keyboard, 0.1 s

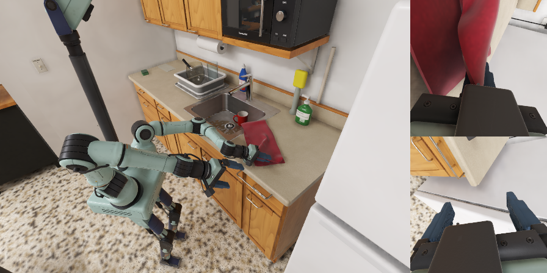R 49 636 526, 79 57 22, 55 -82 16, 94. L 252 788 755, 92 40 1, 40 -92 1, 8. Camera 1706, -6 63 78, 100 10 0

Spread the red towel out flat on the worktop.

L> d4 r8 w4 l2 x7
